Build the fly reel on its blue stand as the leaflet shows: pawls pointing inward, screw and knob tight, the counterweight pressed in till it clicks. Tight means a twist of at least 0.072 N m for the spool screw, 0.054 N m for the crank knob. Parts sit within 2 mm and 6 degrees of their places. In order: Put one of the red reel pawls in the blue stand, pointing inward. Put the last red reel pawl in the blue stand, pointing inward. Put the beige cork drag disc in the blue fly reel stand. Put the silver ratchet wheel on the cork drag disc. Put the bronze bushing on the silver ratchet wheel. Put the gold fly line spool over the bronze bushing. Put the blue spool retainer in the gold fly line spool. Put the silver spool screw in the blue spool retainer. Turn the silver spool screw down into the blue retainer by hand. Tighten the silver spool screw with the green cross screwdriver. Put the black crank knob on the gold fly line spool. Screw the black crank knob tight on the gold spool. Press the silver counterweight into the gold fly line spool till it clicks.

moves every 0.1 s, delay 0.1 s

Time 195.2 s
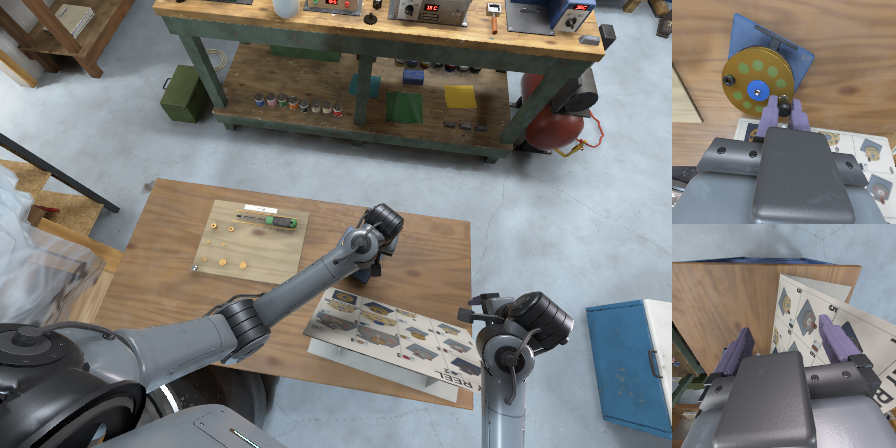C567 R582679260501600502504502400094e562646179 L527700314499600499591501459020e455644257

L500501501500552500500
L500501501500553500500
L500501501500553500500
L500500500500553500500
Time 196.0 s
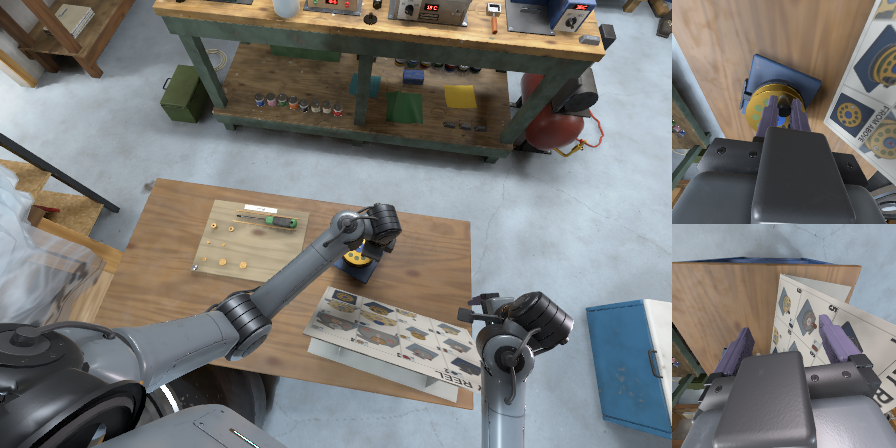C567 R582679260501600502504502400094e562646179 L528700312499600501455500411020e456643260

L499501501500552500500
L499501500500552500500
L499501500500549500500
L500501500500530500500
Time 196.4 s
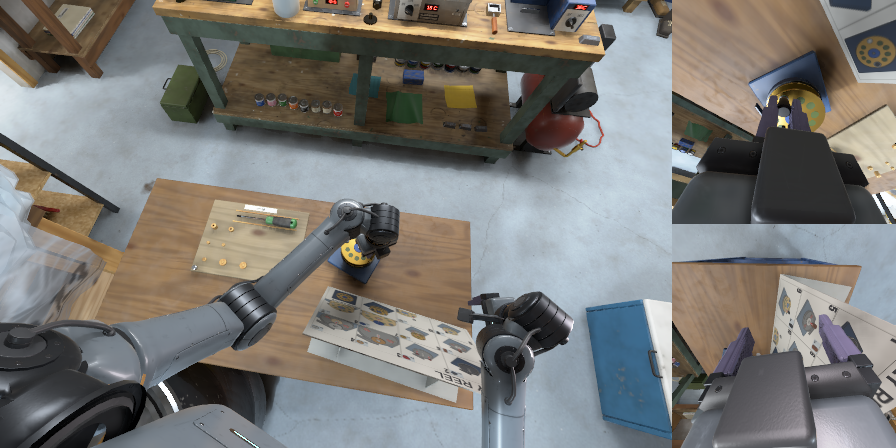C567 R582679260501600502504502400094e562646179 L527700311500600502404500471020e458641265

L500501500500510500500
hold
hold
L499501500500499500515
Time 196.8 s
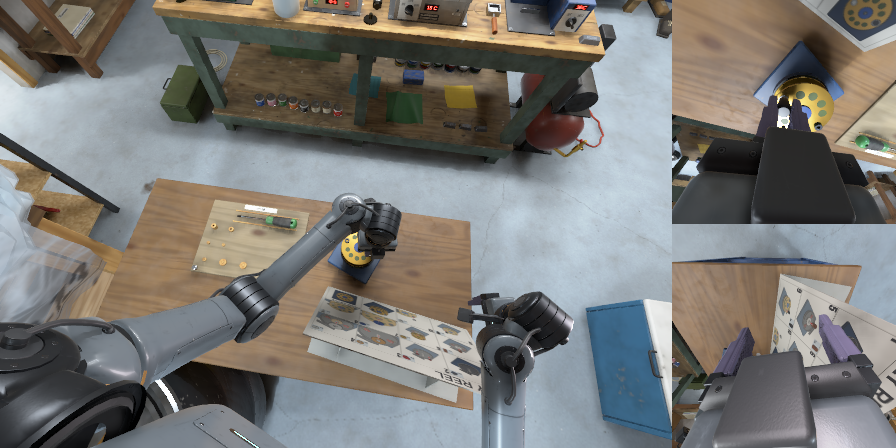C567 R582679260501600502504502400094e562646179 L527701311500600502400500498020e459640267

L499501500500499500509
hold
hold
L500500500
hold
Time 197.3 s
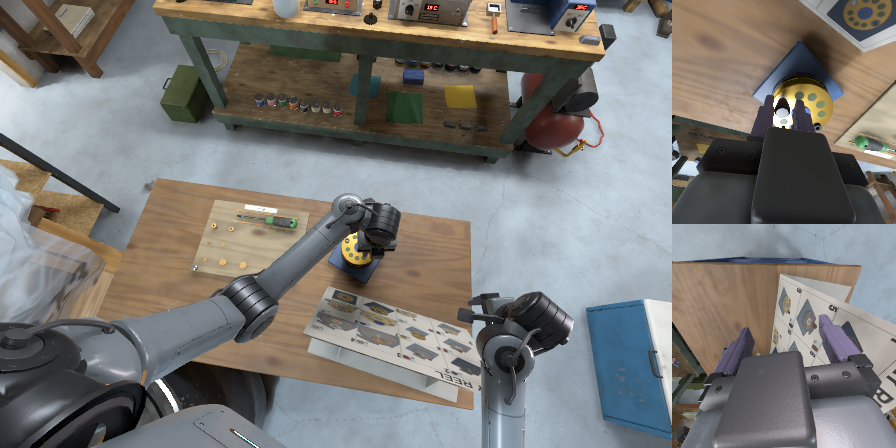C567 R582679260501600502504502400094e562646179 L527701311500600502400500498029e459640267

L501499500500489500500
L501500500500468500500
L500500500500454500500
L500499500500451500500
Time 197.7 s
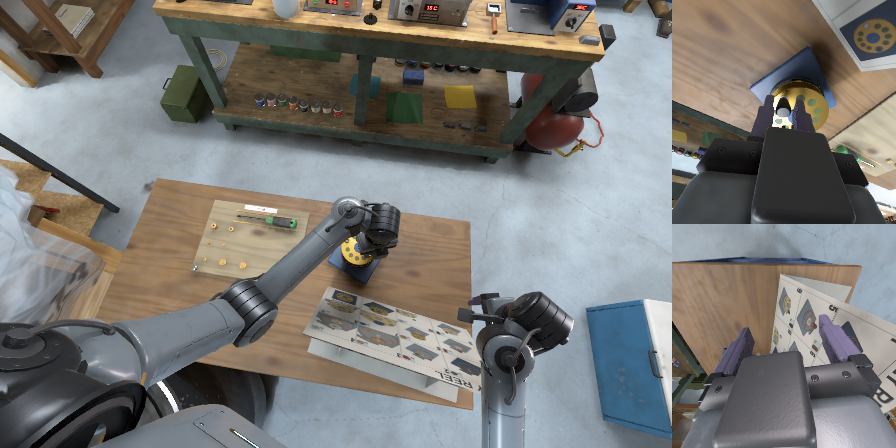C567 R582678260501600502504502400094e562646179 L527701311499600502406500466029e459640265

L501500500500450500500
L501500500500450500500
L500500500501450500500
L500500500501451500500
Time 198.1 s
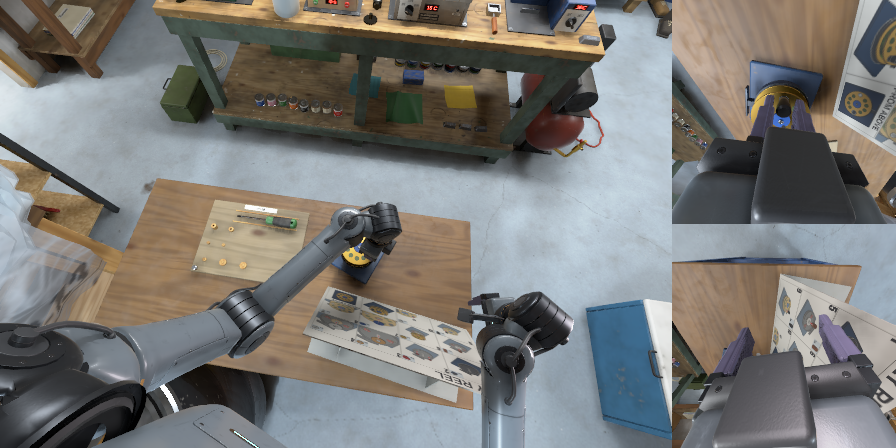C567 R582678260501600502504502400094e562646179 L528701312498600500456500410029e457642261

L501500500500451500500
L500500500500450500500
L500500500501450500500
L500501500501451500500
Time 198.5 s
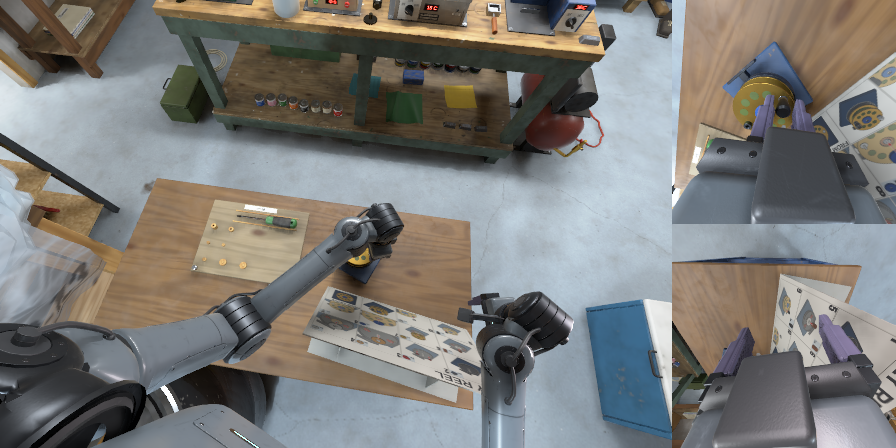C567 R582678260501600502504502400094e562646179 L528701314498600499531500405029e455643258

L501501500500451500500
L501500500500450500500
L500500500500450500500
L499500500500450500500
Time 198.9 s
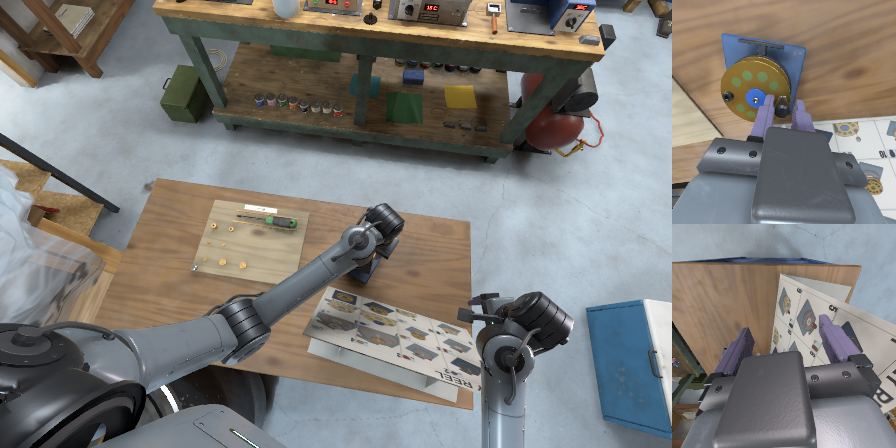C567 R582678260501600502504502400094e562646179 L527701314499600499588500453029e455643258

L500500500500451500500
L501500500500451500500
L500500500500450500500
L500500500500450500500
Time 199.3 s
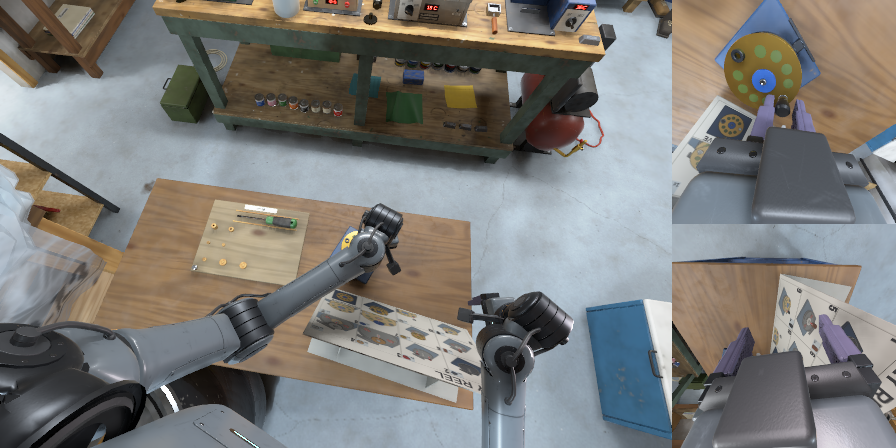C567 R582679260501600502504502400094e562646179 L526701314501600498596500527029e457643258

L500500500500451500500
L500500500500451501500
L500500501500450501500
L500500501500450500500e508497502
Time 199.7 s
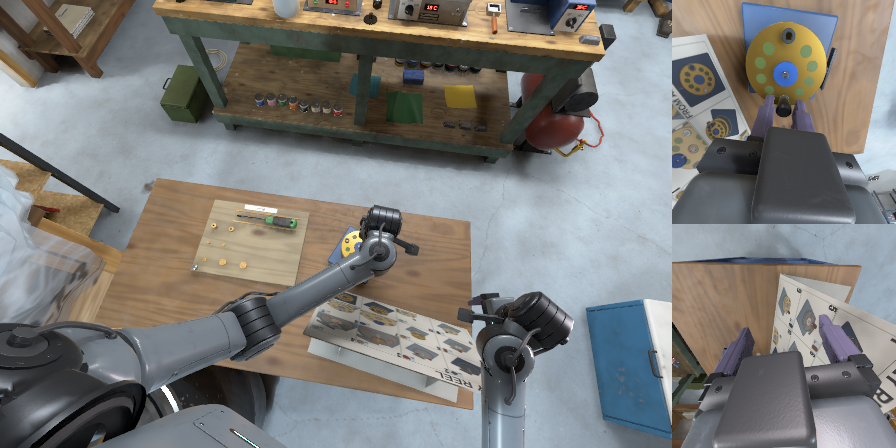C567 R582679260501600502504502400094e562646179 L525701313501600499551500586029e461641259

L500500500500462500500
L499500500500482501500
hold
hold
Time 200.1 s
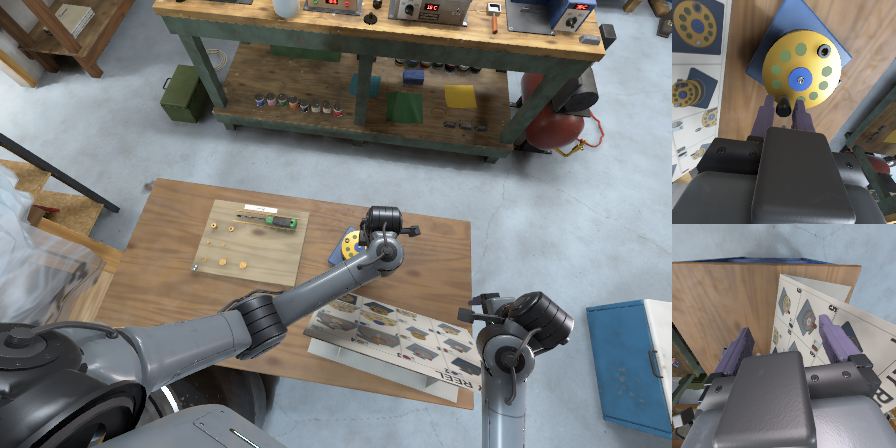C567 R582678260501600502504502400094e563646179 L525701312502600499508501600029e464640259

hold
L500500500500501500472
hold
hold
hold
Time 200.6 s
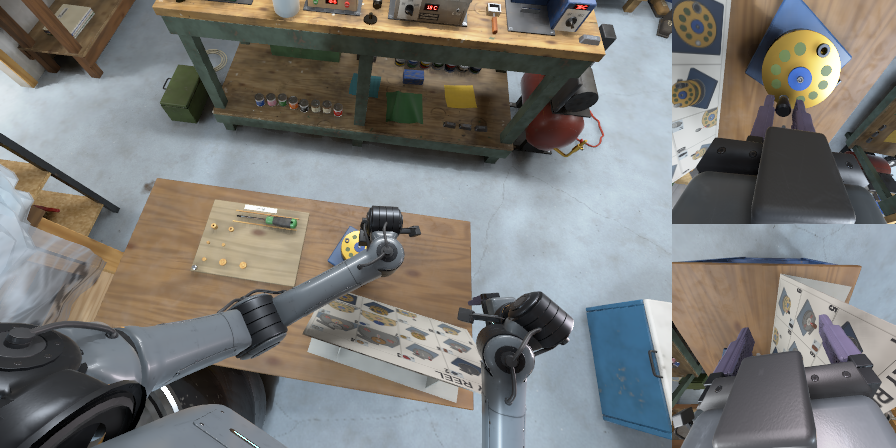C567 R582678260501600502504502400094e563646179 L525701313501600499509501600029e464640259

hold
hold
hold
hold
L500500500500511500500
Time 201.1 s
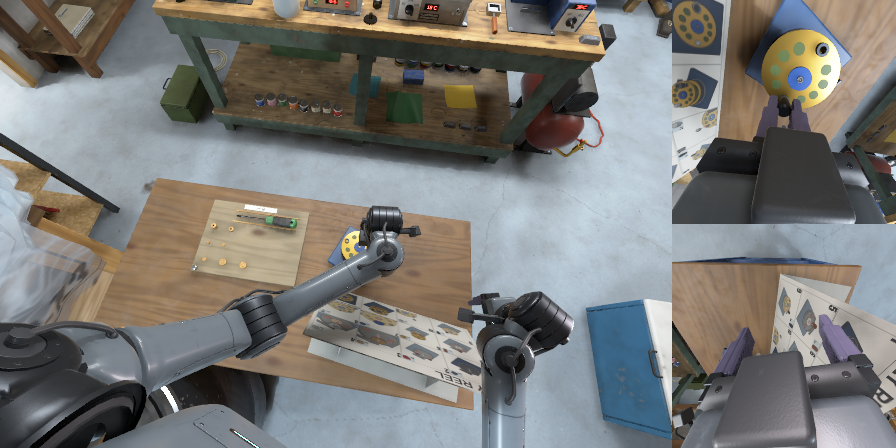C567 R582678260501600502504502400094e563646179 L525701313501600499509500600020e464640259

L500500500500531500500
L500500500500546499500
L500500499500550499500
L500500499500550500500
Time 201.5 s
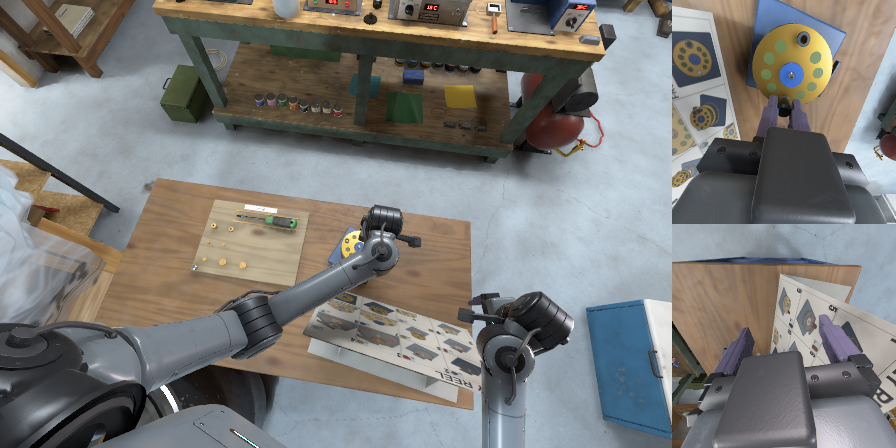C567 R582678260501600502504502400094e563646179 L525700313501600499548500588020e461641259

L500500499500550500500
L501500500500550499500
L501500500500550499500
L500500499500549500500
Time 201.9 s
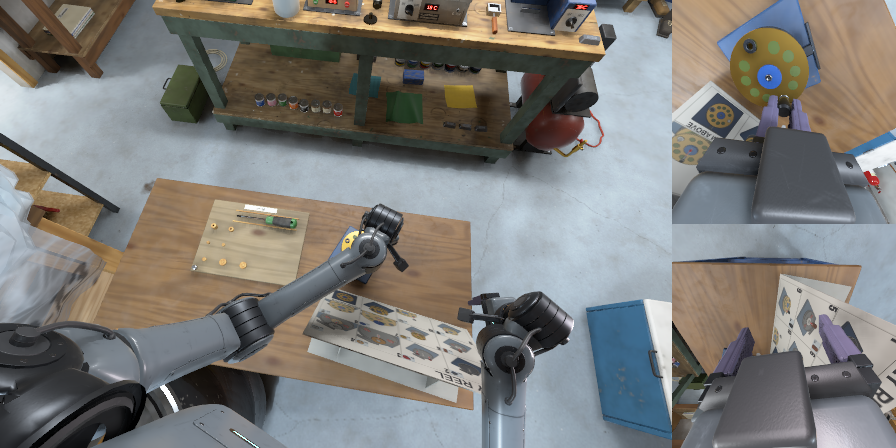C567 R582678260501600502504502400094e563646179 L526701314500600498596500529020e457643258

L500500499500549500500
L500500500500550500500
L500500500500550500500
L500500499500550500500
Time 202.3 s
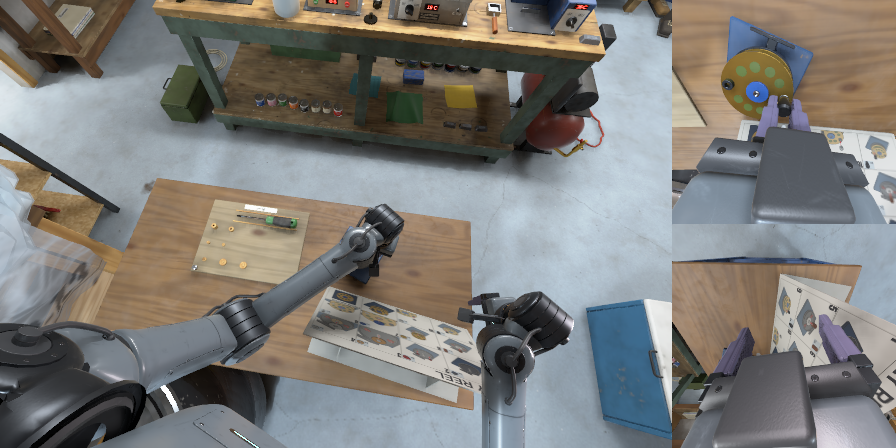C567 R582678260501600502504502400094e563646179 L527701314499600499589500455020e455644257

L500500500499550500500
L500500500499550500500
L501500500500549500500
L501500500500549500500
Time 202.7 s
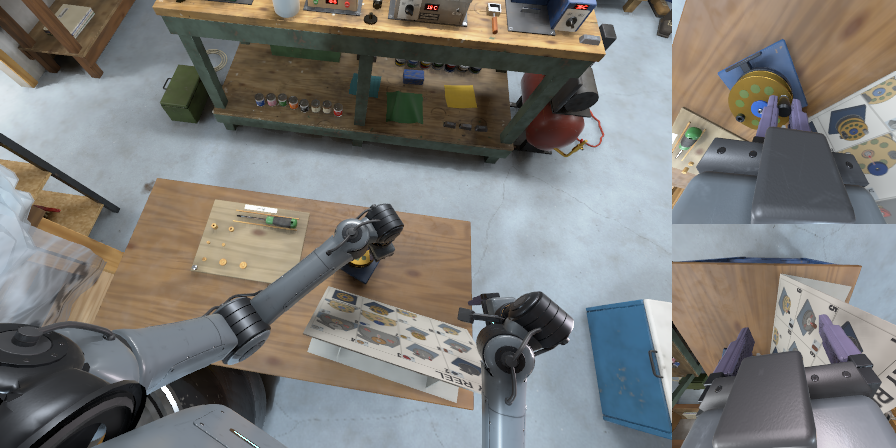C567 R582678260501600502504502400094e563646179 L528701313498600499532500405020e455643258

L501500500500550500500
L500500500500550500500
L500500500500550500500
L500500500499550500500e507494512
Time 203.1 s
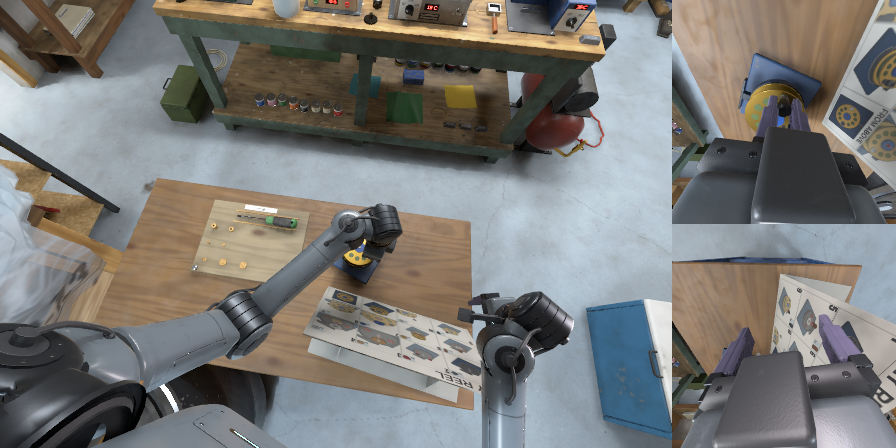C567 R582678260501600502504502400094e563646179 L528701312498600501458500409020e456643260

L500500501499550500500
L500500501500549500500
L500500501500549500500
L500500501500538500500
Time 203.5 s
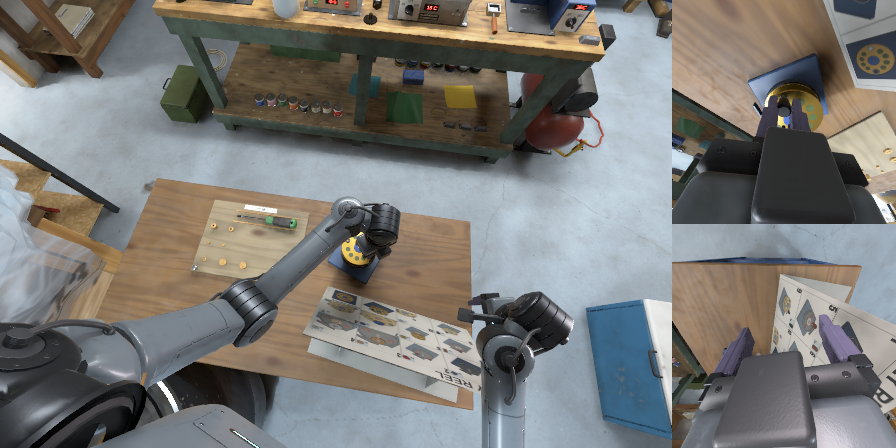C567 R582678260501600502504502400094e562646179 L528701311499600502407500464020e459640266

L500500501500518500500
hold
hold
L500500499500499500514
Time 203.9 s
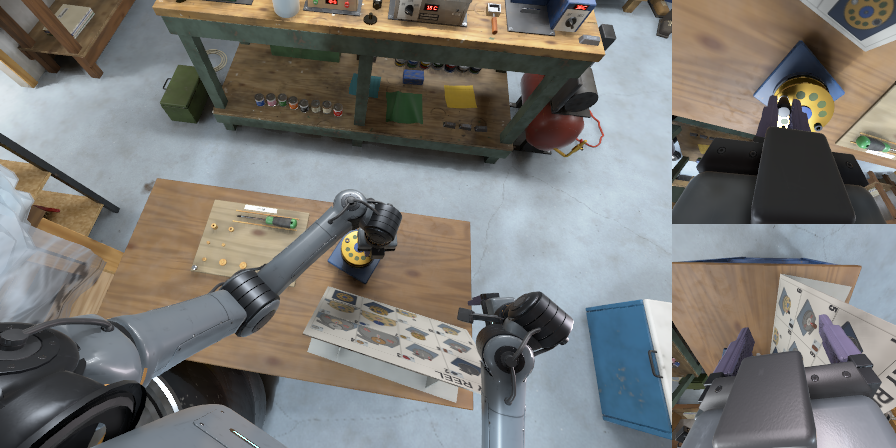C567 R582678260501600502504502400094e562646179 L527701311500600502400500499020e459639269

L500500499500500500509
L500500500
hold
hold
hold
